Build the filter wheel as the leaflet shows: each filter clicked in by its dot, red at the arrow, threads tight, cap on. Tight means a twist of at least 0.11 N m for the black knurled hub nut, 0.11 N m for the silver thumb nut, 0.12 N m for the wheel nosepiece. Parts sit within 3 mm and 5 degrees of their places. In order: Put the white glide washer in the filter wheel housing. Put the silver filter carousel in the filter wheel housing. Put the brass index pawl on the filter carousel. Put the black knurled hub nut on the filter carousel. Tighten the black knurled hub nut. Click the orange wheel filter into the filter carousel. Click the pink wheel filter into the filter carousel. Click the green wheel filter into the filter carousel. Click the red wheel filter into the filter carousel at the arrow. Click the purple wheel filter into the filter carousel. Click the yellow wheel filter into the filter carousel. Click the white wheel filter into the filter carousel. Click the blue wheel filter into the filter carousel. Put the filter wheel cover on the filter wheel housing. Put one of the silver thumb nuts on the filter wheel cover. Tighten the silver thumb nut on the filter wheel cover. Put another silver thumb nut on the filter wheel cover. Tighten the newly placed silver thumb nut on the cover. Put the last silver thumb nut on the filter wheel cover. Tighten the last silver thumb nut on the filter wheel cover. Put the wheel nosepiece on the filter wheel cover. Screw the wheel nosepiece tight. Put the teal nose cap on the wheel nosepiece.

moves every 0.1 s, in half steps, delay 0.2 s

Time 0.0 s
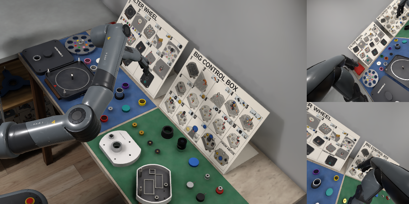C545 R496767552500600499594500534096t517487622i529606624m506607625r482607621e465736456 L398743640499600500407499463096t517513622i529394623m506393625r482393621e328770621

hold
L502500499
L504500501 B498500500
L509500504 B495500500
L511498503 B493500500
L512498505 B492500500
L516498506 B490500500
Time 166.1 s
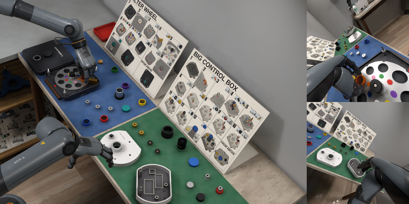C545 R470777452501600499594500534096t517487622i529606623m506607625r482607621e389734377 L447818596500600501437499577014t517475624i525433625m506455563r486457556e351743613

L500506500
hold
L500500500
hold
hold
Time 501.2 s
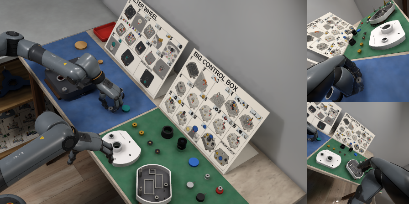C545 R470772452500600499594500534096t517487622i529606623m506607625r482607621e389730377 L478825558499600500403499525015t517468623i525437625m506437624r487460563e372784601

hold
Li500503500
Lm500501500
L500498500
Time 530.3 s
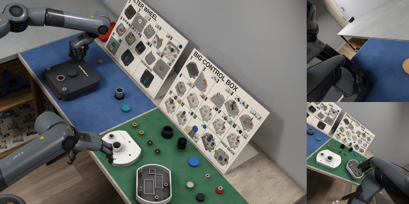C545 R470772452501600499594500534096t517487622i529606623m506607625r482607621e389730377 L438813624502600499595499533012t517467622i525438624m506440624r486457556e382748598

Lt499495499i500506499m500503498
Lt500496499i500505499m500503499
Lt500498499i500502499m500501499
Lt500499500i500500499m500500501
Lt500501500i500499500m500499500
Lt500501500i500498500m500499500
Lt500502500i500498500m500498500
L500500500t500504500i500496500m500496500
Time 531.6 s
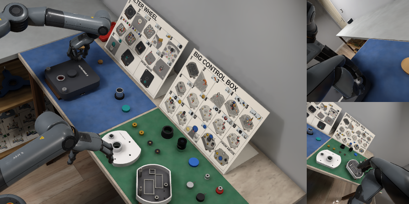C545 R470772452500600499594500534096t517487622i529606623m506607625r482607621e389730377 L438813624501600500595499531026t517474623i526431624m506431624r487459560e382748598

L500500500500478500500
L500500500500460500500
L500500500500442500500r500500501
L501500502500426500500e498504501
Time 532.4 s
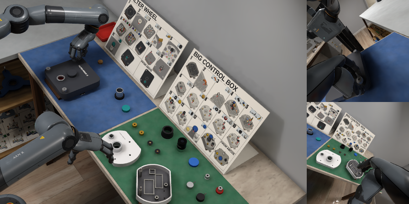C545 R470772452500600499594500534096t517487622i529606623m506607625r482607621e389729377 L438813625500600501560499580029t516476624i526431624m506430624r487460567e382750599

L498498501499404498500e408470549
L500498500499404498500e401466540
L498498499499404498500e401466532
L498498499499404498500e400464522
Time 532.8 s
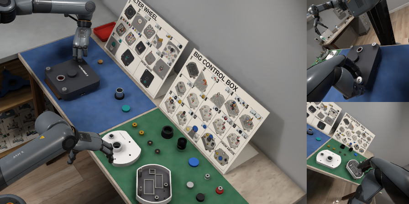C545 R470772452500600499594500534096t517487622i529606623m506607625r482607621e389729377 L438813625500600502494498600029t516476624i526430624m506430624r487460567e366745609

L497500497499406498500e406466514
L498498499499408498500e414466505
L498500499501410498500e425470500
L498500499501420498500e441474496
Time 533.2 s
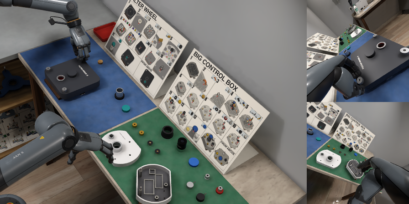C545 R470771452500600499594500534096t517487622i529606623m506607625r482607621e389729377 L437813625498600501430498571029t516476624i526430624m506430624r487460567e346737614

L499498496501434498500e460476492
L499500498501440498500
L499500496501442498500
L498502494499444498500e476512503
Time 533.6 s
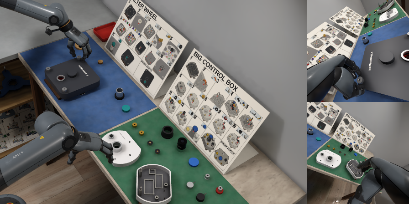C545 R470772452500600499594500534096t517487622i529606623m506607625r482607621e389729377 L437813625498600500402498519029t516476624i526430624m506430624r487460567e334732613

L499500496499442498500e479524508
L500502500500438500500e490524507
L502500499502426499500
L503502497502414499500
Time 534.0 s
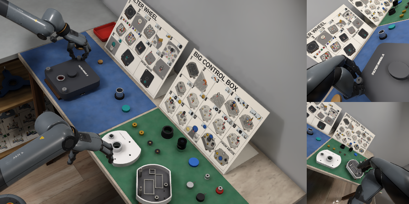C545 R470771452500600499594500534096t517487622i529606623m506607625r482607621e389729377 L436813624498600500403498476029t516476624i526430624m506430624r487460567e329733613

L503498497501406498500
L501500498499406498500
L501500498500418500500
L499502498501432502500e562494493
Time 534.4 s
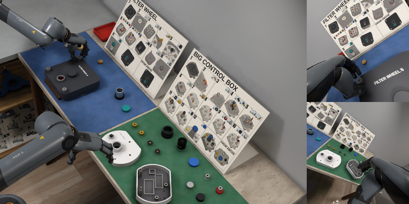C545 R470772452501600499594500534096t517487622i529606623m506607625r482607621e389730377 L437813624499600499435499424029t516476624i526430624m506430624r487460567e334735614

L499502498501450502500
L498500501501466502500
L498500501501484502500
hold
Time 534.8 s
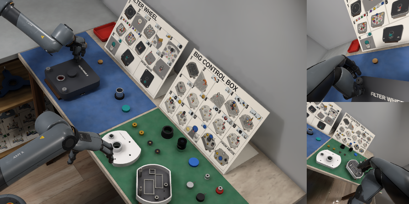C545 R470772452501600499594500534096t517487622i529606623m506607625r482607621e389729377 L437813623500600499481499402029t516476624i526430624m506430624r487460567e346735613

L500500500500500500500
hold
Lt500496499i500501500m500502500
Lt500494499i499507500m500508500
Lt500495500i499511500m500511500
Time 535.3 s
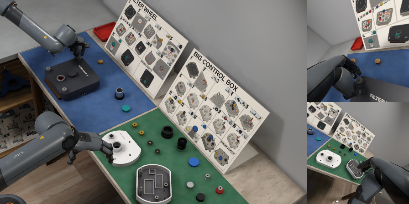C545 R470772452501600499594500534096t517487622i529606623m506607625r482607621e389729377 L437813623500600499488499401029t516476624i526430624m506430624r487460567e348735613

Li499507500m500505500
Lt500497500i500505500m500504500
Lt500496500i500499500
Lt500498499i500502499m500501499
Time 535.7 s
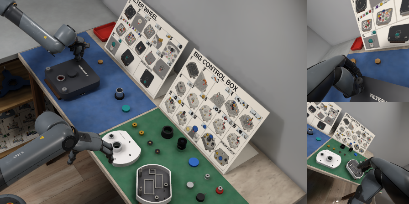C545 R470772452500600499594500534096t517487622i529606623m506607625r482607621e389729377 L437813624500600499488499401016t517471624i525438625m506439624r487460567e348735613

Lt501495499i500504499m500502499r500500498
L499500498500502500500t501493497i499506498m500503498r500500497
L499500498500512500500t501492498r500500497
L499500498500524500500t501492498i499507498m500504499r500500497
L499498498500540500500r500500497
L499498498500558500500r500500497
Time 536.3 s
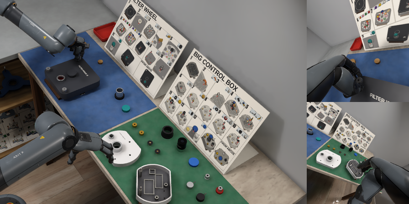C545 R470772452500600499594500534096t517487622i529606623m506607625r482607621e389729377 L437813623500600499484499401013t517469623i525439625m506440624r487460564e347735613

L499498498500574500500r500500497
L498498499498582501500t501491498m500504498r500500497
L498498501498586499500t501490498i499508498m500505498
L500498500499586498500t501489497i499509497r500499498
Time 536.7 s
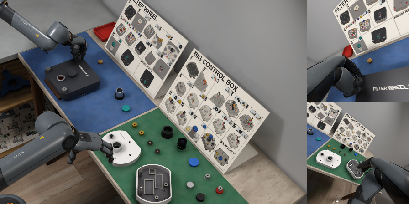C545 R470772452500600499594500534096t517487622i529606623m506607625r482607621e389729377 L437813623499600500446499416012t517468623i525439625m506441624r487459560e337736614

L500498500499580498500e478490496
L500498500498572501500r500499499
L500498500500566500500r500499499
L500498500500564500500
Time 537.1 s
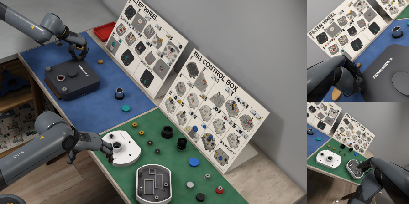C545 R470771452501600499594500534096t517487622i529606623m506607625r482607621e389729377 L437813624499600500407499463012t517468623i525439625m506441624r487459558e329735614

L501498502500562500500
L501498502500566500500e524518506
L501498502500572500500e533528507
L499498502500578500500
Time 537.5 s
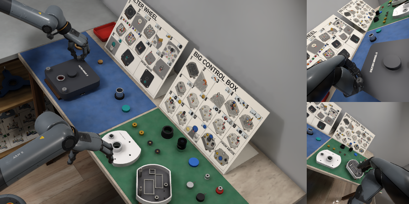C545 R470772451501600499594500534096t517487622i529606623m506607625r482607621e389729377 L437813624499600501401499511012t517468623i525439625m506441624r486458557e331734614

L501496502500584500500
L501496502501586502500
L501498502501588502500
L501498502499590502500e591530483
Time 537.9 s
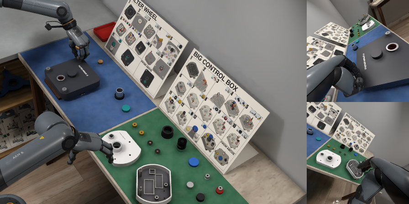C545 R470772452501600499594500534096t517487622i529606623m506607625r482607621e389730377 L437813624500600501422499563011t517468623i525439625m506442624r486458557e340740615

L501498502501590502500e597526475
L501498502501588502500e592526466
L500498500501588502500e591526460
L500498500501588502500e587518453
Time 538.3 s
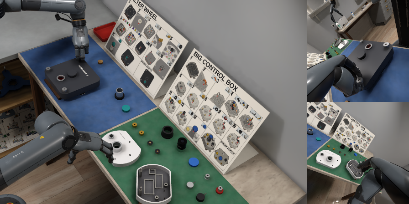C545 R470772452501600499594500534096t517487622i529606623m506607625r482607621e389729377 L437813625501600501477500597011t517468623i525439625m506442624r486458557e359747612

L500498500502588501500e578512453
L500498500502588501500e562510456
L500498500503588503500t499489497r500499500e546502464
Re500502500 L501498502505584503500e530490473
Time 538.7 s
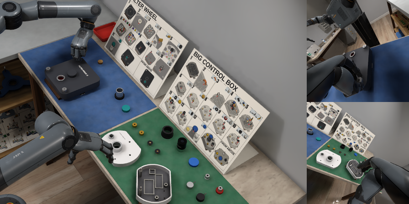C545 R470772452501600499594500534096t517487622i529606623m506607625r482607621e389729377 L438813624502600499541500591011t517468623i525439625m506442624r486458557e376751604

L501498502504574501500e515482486
L500498500502558501500e503488495
L500498500502542501500
L500498500502526501500
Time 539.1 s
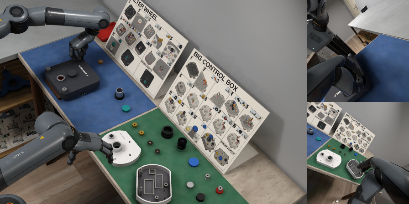C545 R469772452500600499594500534096t517487622i529606623m506607625r482607621e389730377 L438813624502600499586499551011t516468623i525439625m506441624r486457557e383750598

L500498500502512501500
hold
Lt500493498i499507498m500502499
Lm500503499
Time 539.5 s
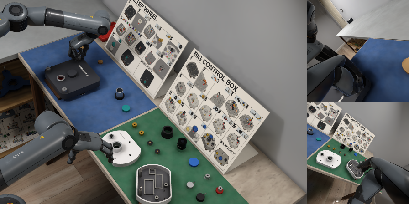C545 R470771452501600499594500534096t517487622i529606623m506607625r482607621e389730377 L438813624501600499595499532011t516468623i525439625m506441624r486457557e382748599

Lt500495499i500505499m500502499
Lt500499500i500501500m500501500
Lt500501500i500499500m500499500
Lt500501500i500499500m500499500
Lt500502500i500498500m500498500
Lt500502500i500498500m500497500
Lt500506500i501493499m500491500r500501503
L500500500i501494499r500502506
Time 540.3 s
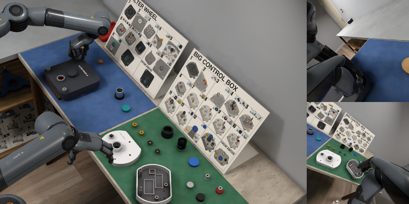C545 R470772452500600499594500534096t517487622i529606623m506607625r482607621e389730377 L438813624501600500595499531016t516470624i525436625m506439624r486457557e382748599

Lt501504500i500496500m500495500r500503507
Lr500502506
L500500500500496500500
L500500500500484500500i500501500r500500502
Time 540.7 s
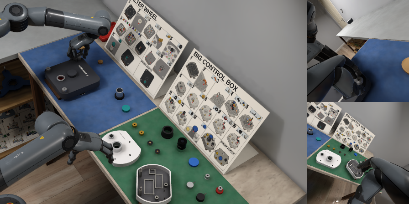C545 R470772451500600499594500534096t517487622i529606623m506607625r482607621e389730377 L438813624501600500595499531028t516475624i526430624m506431624r487459562e382748598

L500500500500468500500
L500500500500450500500r500500501
L498500501500434500500
L499500502500418500500e486500510
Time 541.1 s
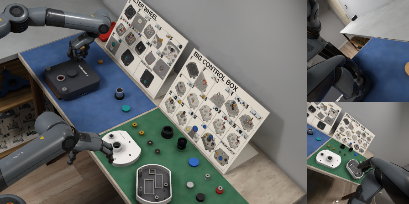C545 R470772451501600499594500534096t517487622i529606623m506607625r482607621e389730377 L438813624501600500590499543029t517476624i526430625m506431625r487460566e383749598

L499500502500408500500e469490523
L499500502499406498500e447484540
L496498501499406498500e425478550
L496496501498406499500e412472550
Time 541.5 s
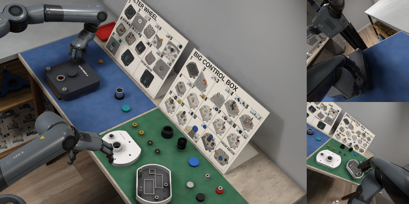C545 R470772452500600499594500534096t517487622i529606623m506607625r482607621e389729377 L438813624500600501551499586029t517476624i526431625m506431624r487460566e380749601

L498496501498404499500e406468543
L496500501499404498500e400466534
L496500499499406498500e399466526
L497498497499406498500e403464517
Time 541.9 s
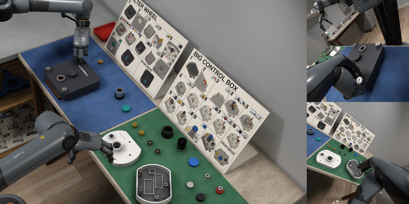C545 R470771452501600499594500534096t517487622i529606623m506607625r482607621e389729377 L438813625500600501483499599029t517476624i526431625m506431624r487460566e363744610

L499498498499406498500e411466508
L498502499501408498500e421470501
L498502499501416498500e437472497
L499500496499428498500e455474494
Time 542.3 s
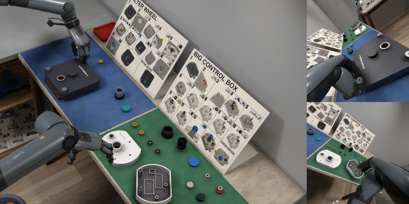C545 R470772452500600499594500534096t517487622i529606623m506607625r482607621e389730377 L437813625498600501423498563029t517476624i526431625m506431624r487460566e343737614

L499498498499438498500
L499500498502444499500
L501502496502444499500
L500502494501442498500e478516504
